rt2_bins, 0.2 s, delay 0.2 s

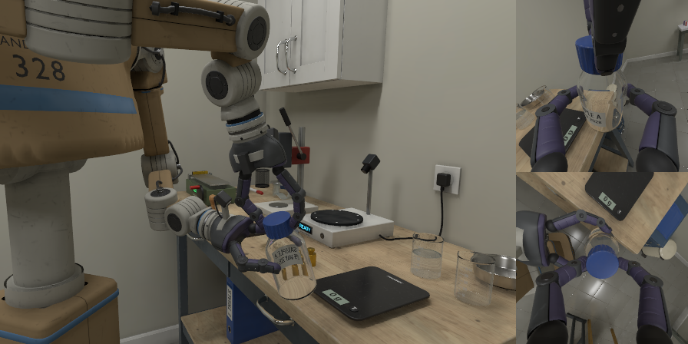R 423 74 216, 24 24 -94, 96 -21 20, 39, tips 0 -27 145, 0 28 146. L 435 91 155, 95 -28 -11, -30 -90 -31, 60, tips 0 39 145, 0 -38 147. Camera 558 -469 380, -29 94 -15, 95 30 1

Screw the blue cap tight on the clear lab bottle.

0 127 126 134 128 123 137 172 128 124 129 128 134 129 128 128 128 128 128 128 163 128 128 128 128 128 128
